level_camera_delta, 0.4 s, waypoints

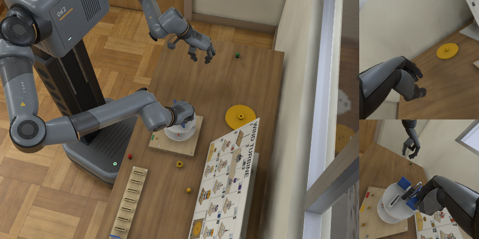R -17 1155 656, 10 99 6, 70 -11 71, 0, tips 17 40 123, 24 54 125, 6 53 124, -14 43 56. L 60 1182 951, 3 100 0, -99 3 10, 28, tips 16 -24 124, 26 -69 124, 6 -69 124, -13 -40 66. Base. Camera 1337, -2 87 49, 100 2 0

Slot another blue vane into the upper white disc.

R516499509501446501501t505530485i498480490m500486492r500500500 L500500500500500500501t500499500i500499500r500500500 B500500499
